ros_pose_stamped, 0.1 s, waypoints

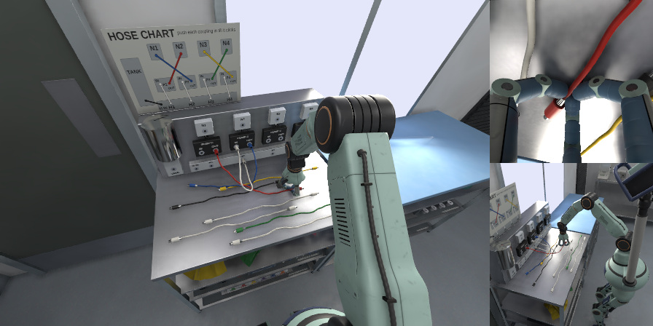R 497 -156 -1, -1 -10 -99, 100 -7 -1, 4, tips 0 -13 132, 8 5 130, -5 4 132. Base. Head -15 45. Camera 49 189 696, 68 -18 -71, -26 -97 0
pose: {position: {x: 0.4973, y: -0.1564, z: -0.0014}, orientation: {x: 0.729, y: 0.682, z: -0.040, w: 0.033}}
gripper: {position: 0.0037}
thumb: {thumb_x: 0.0000, thumb_y: -0.0132, thumb_z: 0.1317}
index: {index_x: 0.0083, index_y: 0.0054, index_z: 0.1303}
middle: {middle_x: -0.0046, middle_y: 0.0044, middle_z: 0.1320}
base: {forward: 0.0000, left: 0.0000, turn_left: 0.000}
head: {pan: -0.262, tilt: 0.784}

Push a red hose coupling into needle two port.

pose: {position: {x: 0.4972, y: -0.1565, z: -0.0032}, orientation: {x: 0.729, y: 0.682, z: -0.040, w: 0.033}}
gripper: {position: 0.0000}
thumb: {thumb_x: 0.0000, thumb_y: -0.0077, thumb_z: 0.1291}
index: {index_x: 0.0043, index_y: 0.0022, index_z: 0.1273}
middle: {middle_x: 0.0024, middle_y: -0.0012, middle_z: 0.1266}
base: {forward: -0.0001, left: 0.0000, turn_left: 0.000}
head: {pan: -0.264, tilt: 0.784}
